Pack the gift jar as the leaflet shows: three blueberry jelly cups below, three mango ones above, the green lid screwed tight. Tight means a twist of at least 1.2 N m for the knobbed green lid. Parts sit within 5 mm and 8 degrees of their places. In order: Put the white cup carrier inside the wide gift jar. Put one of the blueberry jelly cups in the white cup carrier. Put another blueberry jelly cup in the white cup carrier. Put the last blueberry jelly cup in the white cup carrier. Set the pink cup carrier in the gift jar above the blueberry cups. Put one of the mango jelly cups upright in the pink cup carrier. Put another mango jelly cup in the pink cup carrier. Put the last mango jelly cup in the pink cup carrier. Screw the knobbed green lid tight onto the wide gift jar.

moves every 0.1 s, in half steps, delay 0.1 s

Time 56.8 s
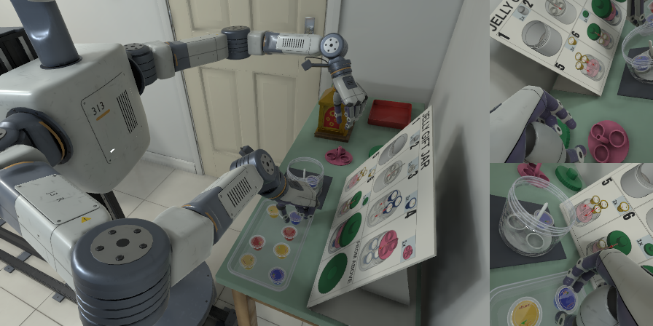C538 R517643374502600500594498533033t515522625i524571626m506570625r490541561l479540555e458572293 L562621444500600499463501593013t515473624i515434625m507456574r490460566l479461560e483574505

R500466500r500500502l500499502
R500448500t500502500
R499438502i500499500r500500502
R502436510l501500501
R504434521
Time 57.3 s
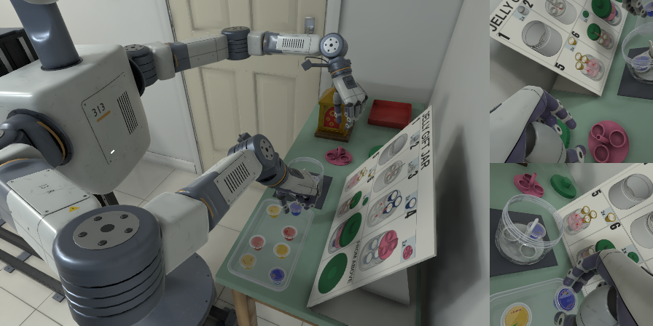C538 R517631375502600501594498533034t515522625i524571626m506570626r490541564l478539558e457565293 L562621444500600499463501593013t515473624i515434625m507456574r490460566l479461560e483574505

R504438532
R505442539500498500500i500499499
R505460550t500502499
R508476560r500500501
R509492567l500500501
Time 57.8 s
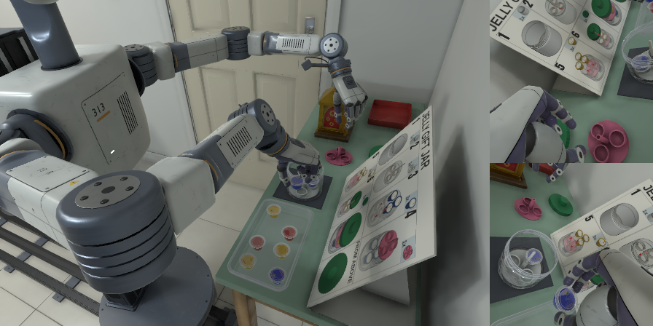C538 R518619385502600500594498534034t515522624i524571625m506570626r490541564l479539558e462558301 L562621444500600499463501593013t515473624i515434625m507456574r490460566l479461560e483574505

R511498567t500504499i500498500
R509502567t500506499i500497500m500498499r500500498l500500499
R511502567m500497499r500500497l500500497
R510500569
R511502567r500500497l500501498
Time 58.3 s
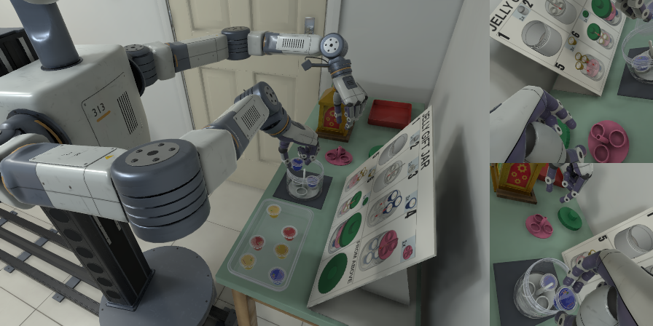C538 R521619402502600500594498534032t515523624i524571626m506570625r490541562l478539556e469559315 L562621444500600499463501593013t515473624i515434625m507456574r490460566l479461560e483574505

R510514554r500501498l500501498
R507528535
R504534517
R500530504
R500518500t500504500
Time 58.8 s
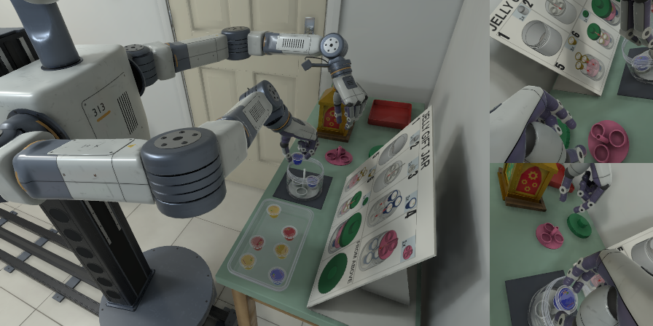C538 R523625410502600500594498534032t515523624i524571626m506570625r490542560l478540554e472562324 L562621444500600499463501593013t515473624i515434625m507456574r490460566l479461560e483574505

Rm500498500l501500501
hold
Rt500503499m500499499r500499501
Ri500498499l500499501
Rt500502500i500499500r500499502
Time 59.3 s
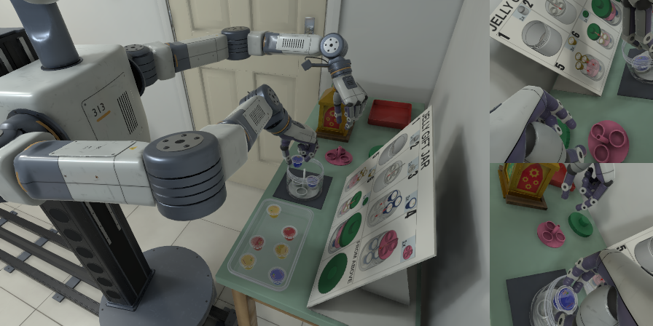C538 R523626410502600501594498534033t515522624i524570625m506570625r490541561l479540555e472563324 L562621444500600499463501593013t515473624i515434625m507456574r490460566l479461560e483574505

Rt500503500m500499500l500500501
Rt500506499i499497500m500498500
R503500499r500501499l500500499
R505500498t501504499
R506502496t501503500i500498500
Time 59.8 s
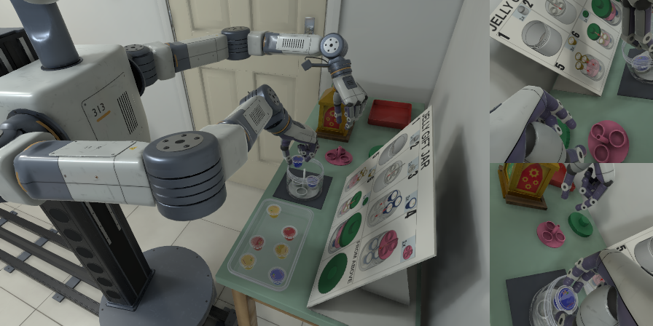C538 R523626410502600501594498534033t515523624i524571626m506570625r490541562l478540555e472563323 L562621444500600499463501593013t515473624i515434625m507456574r490460566l479461560e483574505

Rt501502500m500499500l501500501
Rt500502500i500498499r500499501
Rr500499502l500500502
hold
Ri500499500
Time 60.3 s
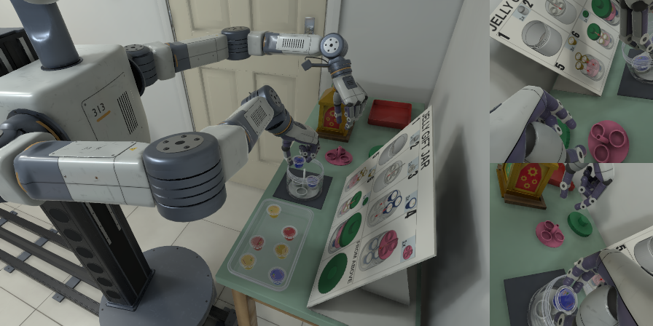C538 R524626410502600501594498534033t515522625i524570625m506570625r490540563l479540557e472563323 L562621445500600499463501593013t515473624i515434625m507456574r490460566l479461560e483574505

Rt500502500
Rt500501500i500499500m500499500
Rt500499500i500501500m500501500
Rt500497500i500503500m500504500
Rt500495500i500505500m500506500
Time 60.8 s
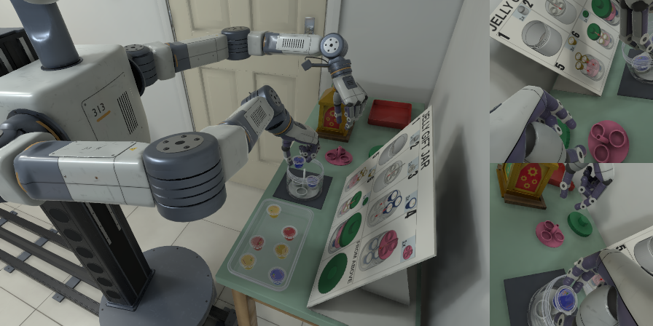C538 R524626410502600501594498534036t515520625i524572626m506571626r490540563l478540557e472563323 L562621444500600499463501593013t515473624i515434625m507456574r490460566l479461560e483574505

Rt500491500i500509500m500510500r500500501l500500501
Rt500493500r500500502
Rl500500501
Rl501500501
Rr500500501
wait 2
R498486490t500506500i500494500m500494500
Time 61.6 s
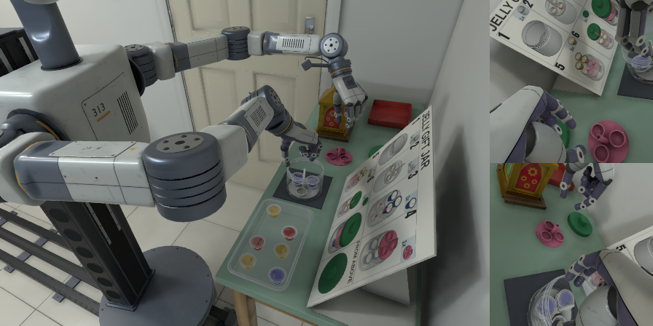C538 R524626410502600501594498534054t515512625i524581625m506581626r490540566l479539559e472563323 L562621444500600499463501593013t515473624i515434625m507456574r490460566l479461560e483574505

R495474476500502500500t500512500i500488500m500488500
R490478452500506500500t500512500i500488500m500488500
R483492432500508500500t500511500i500487500m500487500
R481500416500508500500t500511500i500487500m500487500
R480500414500508500500t500512500i500494500m500494500
